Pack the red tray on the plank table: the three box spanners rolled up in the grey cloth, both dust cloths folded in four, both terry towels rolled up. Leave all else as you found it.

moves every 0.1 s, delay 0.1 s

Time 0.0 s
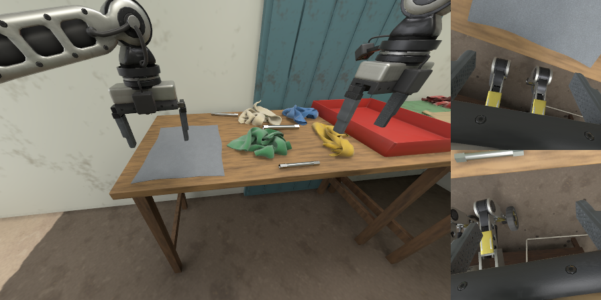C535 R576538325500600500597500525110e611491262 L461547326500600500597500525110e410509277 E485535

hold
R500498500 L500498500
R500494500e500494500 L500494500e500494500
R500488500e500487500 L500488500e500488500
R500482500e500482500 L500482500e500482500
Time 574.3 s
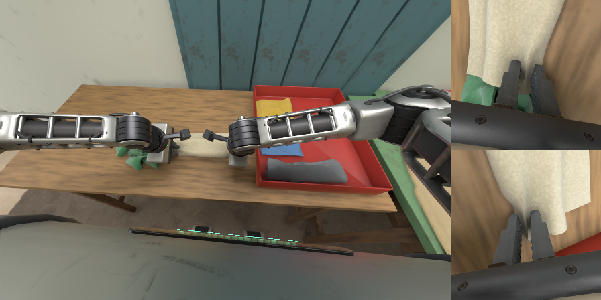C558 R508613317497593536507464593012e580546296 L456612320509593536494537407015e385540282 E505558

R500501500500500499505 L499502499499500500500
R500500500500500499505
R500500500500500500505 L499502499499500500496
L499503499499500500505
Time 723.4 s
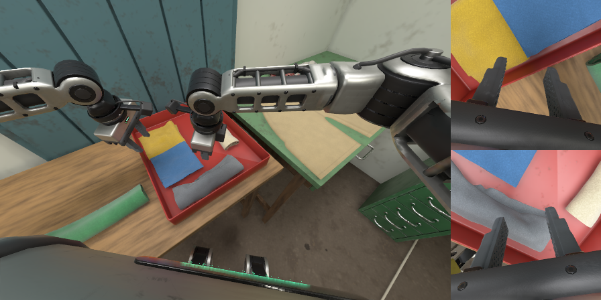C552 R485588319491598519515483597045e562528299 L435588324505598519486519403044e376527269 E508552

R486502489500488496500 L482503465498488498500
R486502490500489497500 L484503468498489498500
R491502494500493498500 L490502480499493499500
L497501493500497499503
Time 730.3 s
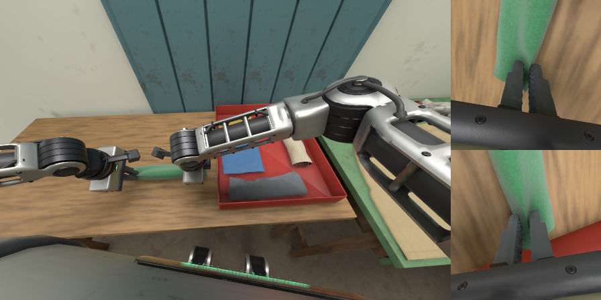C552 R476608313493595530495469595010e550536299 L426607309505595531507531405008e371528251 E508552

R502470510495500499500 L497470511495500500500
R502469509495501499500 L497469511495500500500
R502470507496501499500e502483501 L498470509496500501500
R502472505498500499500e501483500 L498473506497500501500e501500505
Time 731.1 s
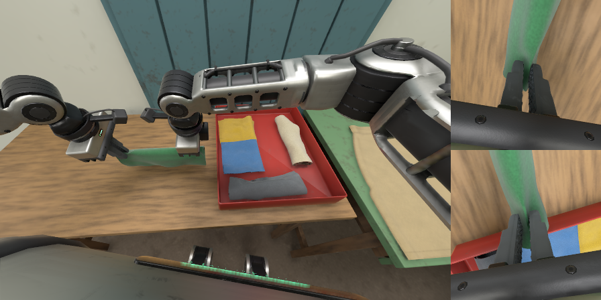C552 R476588318493597521495478597010e552526300 L426588315506597522506522403008e371527253 E508552

hold
hold
hold
hold
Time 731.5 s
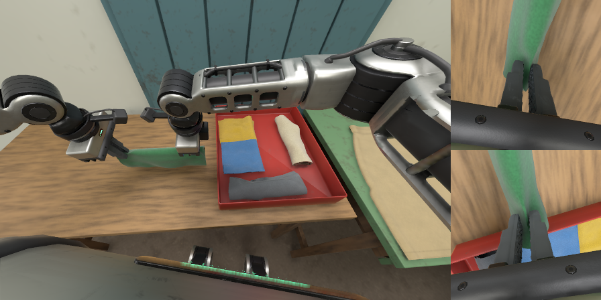C552 R476588318493598521495479598010e551526300 L426588315506597522506522403008e371527253 E508552

hold
hold
hold
R508492502500506499500 L503492511499505501500
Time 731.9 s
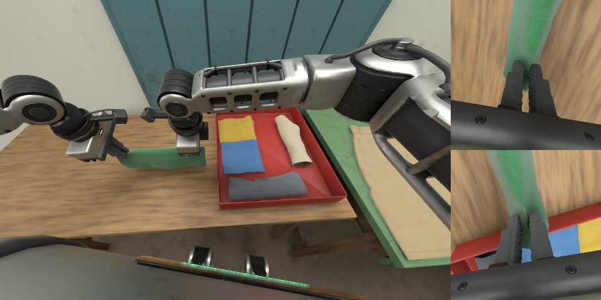C552 R476588318493598521495479598010e551526300 L426588315506597522506522403008e371527253 E508552

R514485503499512499500 L509485523499511501500
R516484504499515500500 L513483528499514501500
R516486503499515499500 L514485528499514501500
R514488503499515499500e504495499 L515488527499514501500e511496532
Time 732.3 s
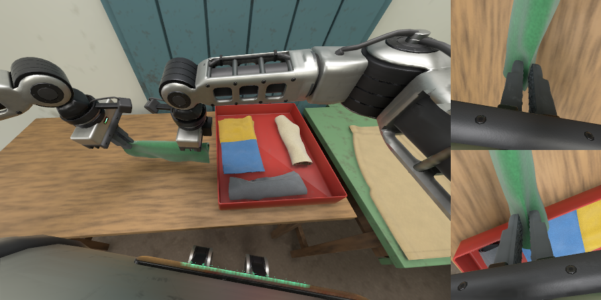C552 R480583319496598521508479598010e554523299 L429583323508598520494521402008e373527261 E508552

R514490503499515499500e507491499 L515490528499514501500
R513493503499515500500e507492499 L516492528499514501500
R512494503499515500500e504497500 L517494527499515501500
R512497503499515499500e504499500 L518496527500515501500
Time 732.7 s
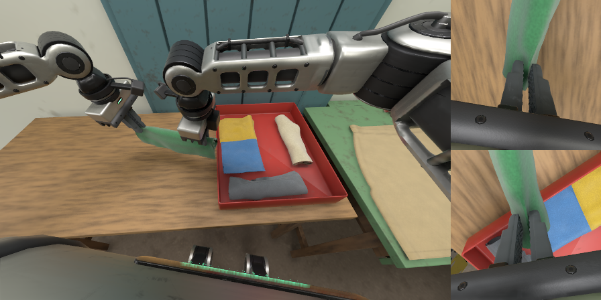C552 R485579321500598520528480594010e557520299 L436579334511598517474519405008e378526275 E508552

R511499503499514499500 L517498525500514500500
R507500502500509499500 L511500516500509500500
hold
R501499499500501500500
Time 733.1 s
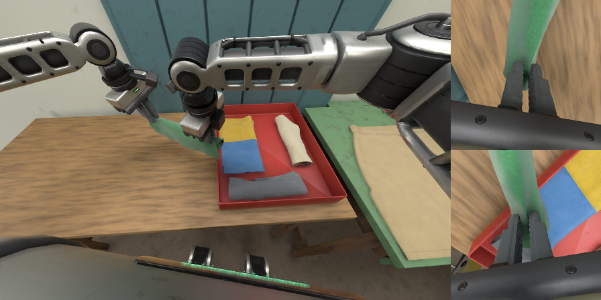C552 R489579322504598519543481588010e558520299 L443579343514598514458518411008e384525285 E508552

R501499499
hold
hold
B500500494
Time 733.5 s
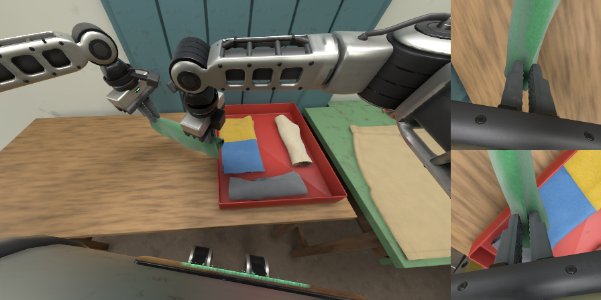C552 R489579322504598519544481588010e558520299 L443579344514598514457519411008e385525285 E508552

B500500481
L500498501 B500500464
R503500500 B500500450
B500500439
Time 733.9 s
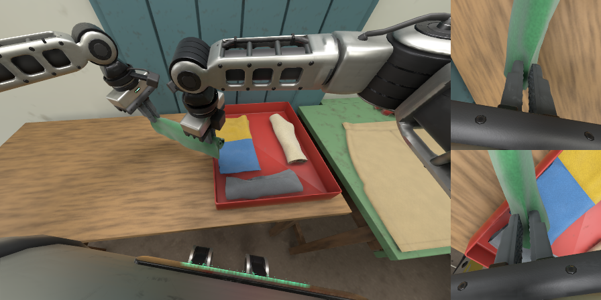C552 R489579322504598519544481588010e558520299 L443579344514598514457519411008e385525285 E508552

L500499500 B500500432
B500500430
B500500433
R501499499 B500500441
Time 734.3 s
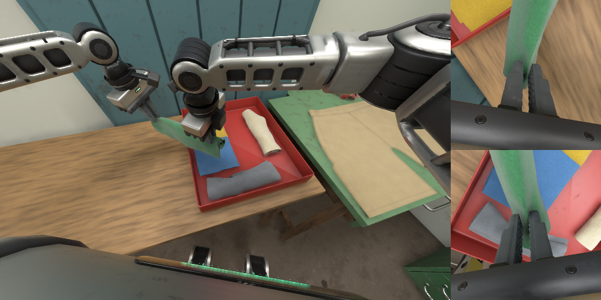C552 R489579322504598519544481588010e560520298 L444579344514598514457519411008e387525288 E508552

B500500453
L498499500 B500500468
R500499499 B500500485
L497499499
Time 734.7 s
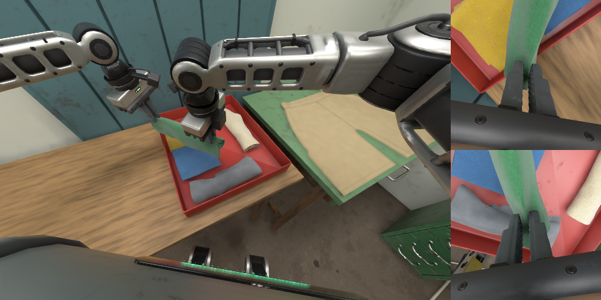C552 R489579322504598519544481588009e558520299 L444579344514598514457518411008e385525285 E508552

hold
L498499500
hold
hold
hold
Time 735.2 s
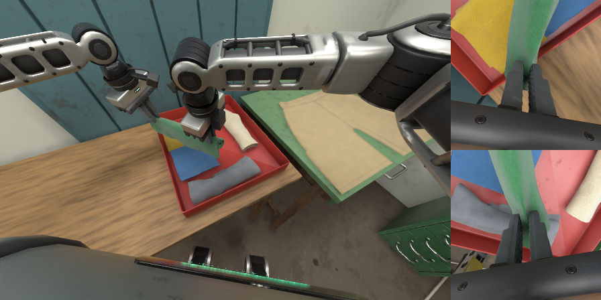C552 R489579322504598519544481588009e558520299 L443579344514598514457519411008e385525285 E508552

R500500500500500500500 L500500500500500500500
hold
R505500503500503500500 L507499508500503501500
R512499507499508500500 L517498520501508501500
R517500511499511500500 L525499527502511502500
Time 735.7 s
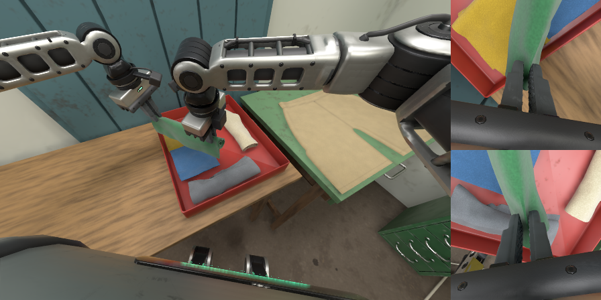C552 R490579323504598520547481586009e559521299 L446579346514598513455518413008e386525287 E508552

R517501512499512501500 L526501528502511502500
R514503511499511501500 L525503527502511502500
R513504511499511500497 L525504527502511502500
R512506510500511500497 L524506527502512502500
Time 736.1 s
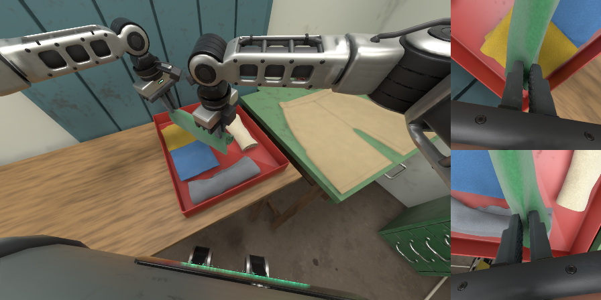C552 R497580328506598517560483578009e563521299 L457580358514598513441519421008e397526298 E508552

R512508510500512501497 L524508526502512502500
R511510511499511501497 L523509525502511502500e530501518
R510511511499511500497 L523510524502511502500e532500517
R508512510499511500497 L523512524502511501500
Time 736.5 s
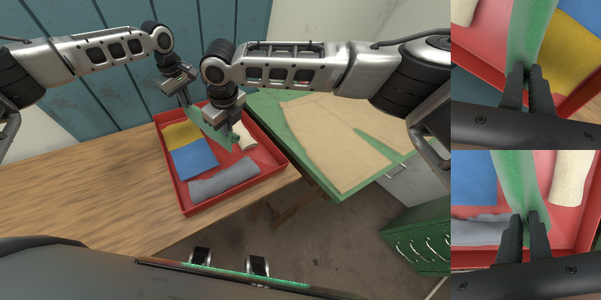C552 R502583332508599515572484567009e565524299 L467583369514598512428518433008e410527307 E508552

R507514510499511501497 L522514523502511501500
R506516510500511501500 L522516522502511502500
R506517511500511501497 L522517522502511502500
R504519511499511500500 L521519522502511502500
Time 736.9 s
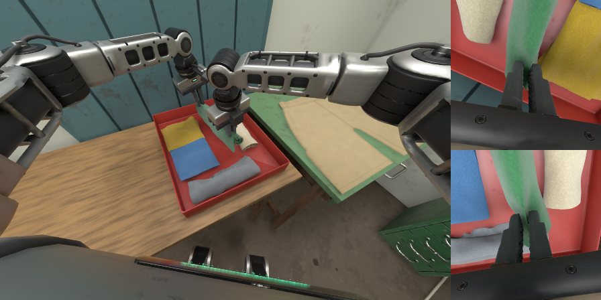C552 R504588336509599513581485556009e565527299 L475588377514598512419518444008e425530313 E508552

R504520510499511500500e494508500 L520520521502511502500
R502515507500508501500 L514515515502508501500
R501506503500504501500 L506506506
R499501500500501500497 L500500502501500500497
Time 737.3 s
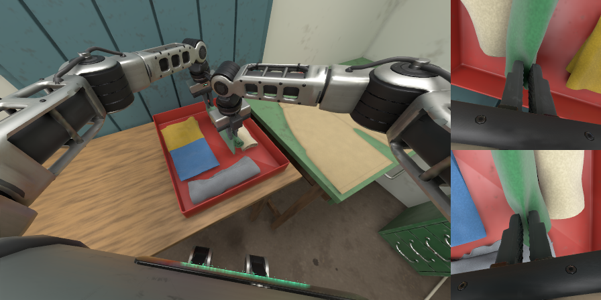C552 R506596341510599511589486544009e562531299 L484597385514598512411517457008e443534315 E508552

hold
hold
L500500500
hold
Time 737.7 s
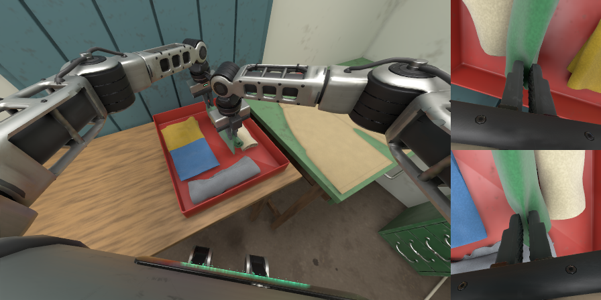C552 R506596341510599511589486544009e562531299 L484596385514598512412518456008e444534315 E508552

hold
hold
hold
R504503501500501499500 L503503502501501500500
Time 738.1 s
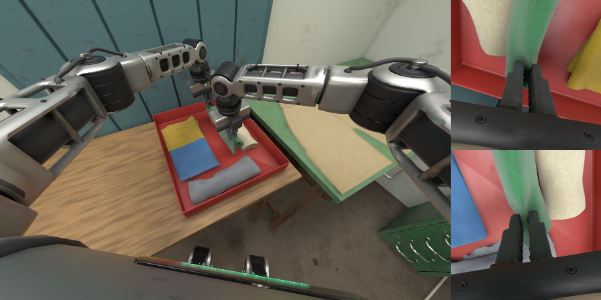C552 R506596341510599511589486544009e562531299 L484596385514598512412518456008e443534315 E508552

R507506503501501498500 L506506504502501499500
R507508503 L506509504501501498500
R504509502501500498500 L503510503500501498500
R499509499 L499509500500501498500
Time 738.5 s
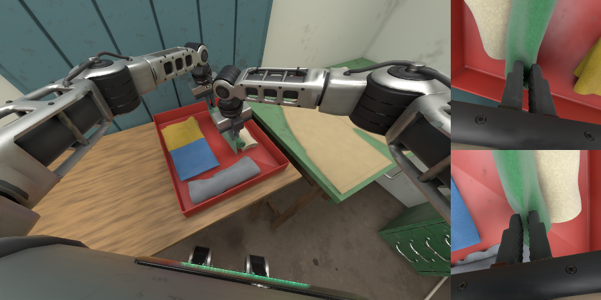C552 R508599342512599512589484543009e563532299 L486599387516598513412520457008e446536315 E508552

R494508497 L495507498
R491507496501501498500 L490507496500500498500
R488507494 L488507494500500497500
R486507492501500497500 L486507493501500497500
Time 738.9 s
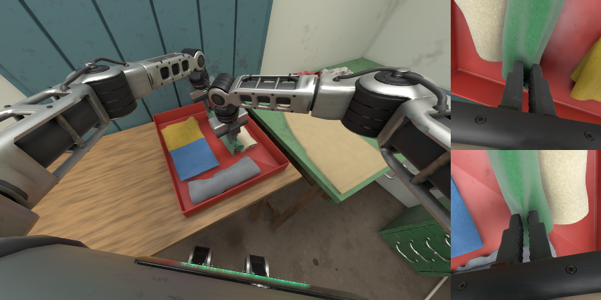C552 R506602341514598513588481543008e560534299 L484602386518598513412521458008e443538315 E508552

R485508492502500497500 L485508493501501496500
R486509493502500496500 L485509493501501496500
R487510493502501496500 L486510494501500495500
R488511493502501496500 L488511495501500495500
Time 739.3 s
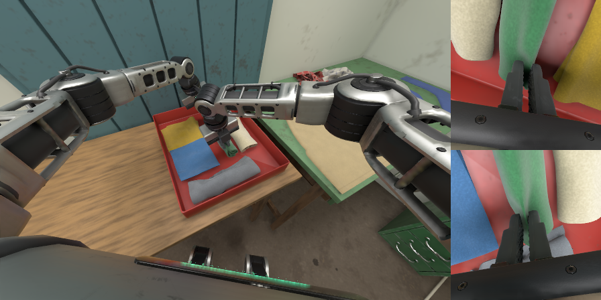C552 R499606337520597515587476542008e553536299 L477606382524596514413527458008e431541313 E508552

R489511494502500496500 L489512495501501495500
R491510496501500496500 L492510496501501496500
R494508497501500497500 L493508497501500497500
R498507498 L498506499500500498500
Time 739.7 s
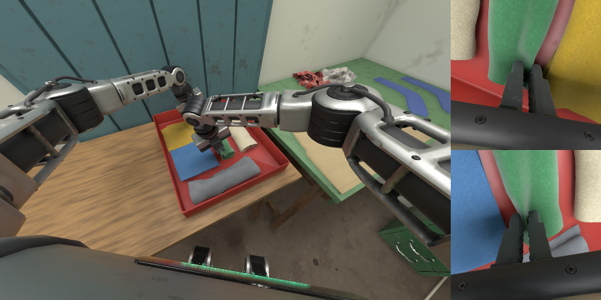C552 R495610335524595517586470541008e546538298 L473610380529595514415533459008e424544310 E508552

R501505500 L500505501
hold
hold
R501502500
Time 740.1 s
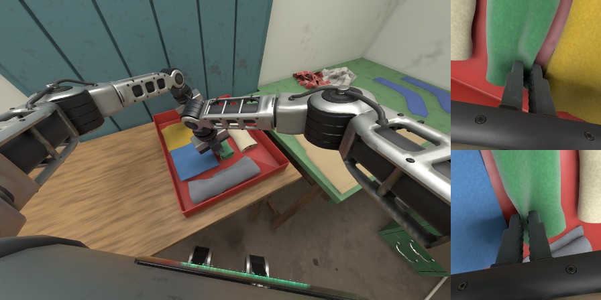C552 R495612335525595519586469541008e545539298 L473612380531594514415534459008e423545310 E508552

hold
R502502500500500500511 L501501501500500500511
R503501501 L502501501
R504500502499501500511 L503499502500500500516
R504497502 L504497502
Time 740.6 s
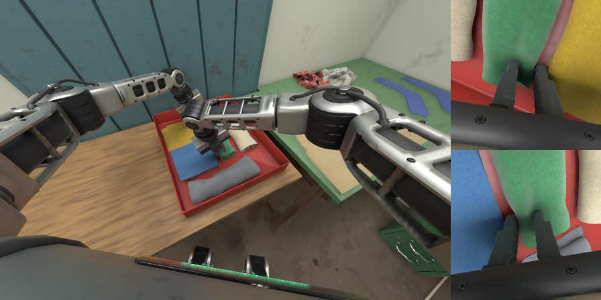C552 R496612335526595519586469541029e545539298 L473612381531594514415534459030e424545310 E508552

R504495502500500501508 L505494502500500500508
R502489501501499504500e511490503 L502490501499500503500e504489503
R501483500501499507514 L500483500498499506514
R507473496502499512500 L500473500497499508500
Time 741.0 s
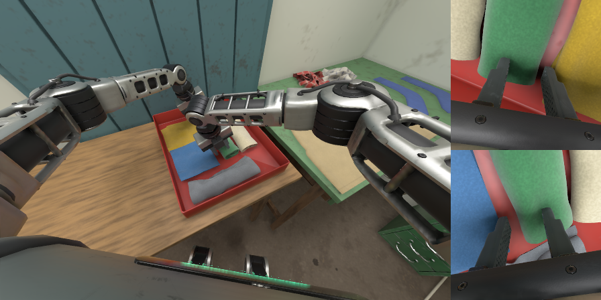C552 R497608336522596519587472541051e548538298 L474609381528595513415531458051e426543311 E508552

R514467492503498515509 L501467501496500509509
R518470490503498514500 L502468501496500508500
R517478489502499511509 L502474500497500506509
R517483488502499509500 L501478500498500505500
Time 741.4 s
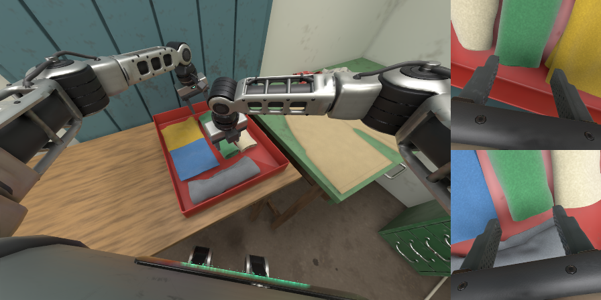C552 R502596332503597523590487543070e566532299 L475596381517598508412519457070e430535314 E508552

R516484489502499508500 L500480501498500504500
R511490493501499505500 L501487500
R503497498500500502500
hold
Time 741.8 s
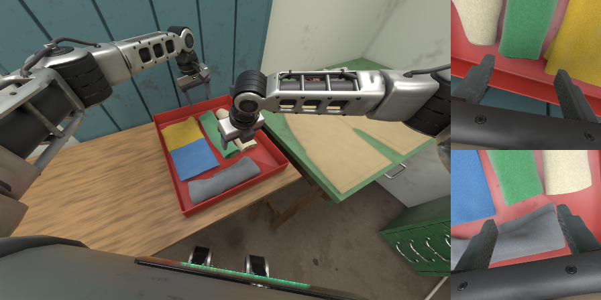C552 R508591329493596526590495544070e580530295 L475589381513599506411514456070e434531315 E508552

hold
R505490495498497499505e504490499 L492488489499497501504
R509481491497494498507 L484476478499493502506
R509480490497494498500 L482476476499492501500e462485491
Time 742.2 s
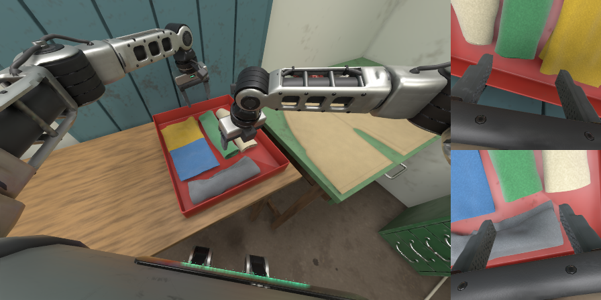C552 R509588327493597524589495546077e581528294 L473586378512599506412513453076e431530314 E508552

R508487491498495499500 L486486478499494501503e471488490
R509491493498496499500 L488491481499495501500
R509491493498496499504 L488491481499496501500
R508491493498496499500 L487491481499496500500
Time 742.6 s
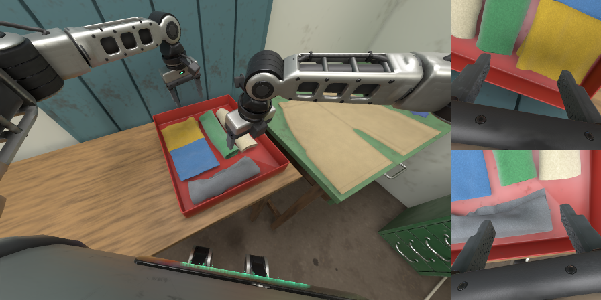C552 R513583324493598520585495552081e585524293 L467580369510599506417511446079e417525310 E508552

R509492492498496499500 L487493481498496500504
R510492492498496498500 L487493481498495501500
R510492492498496498505 L488493481499495501500
R509492492498496499500 L488493480499496501500
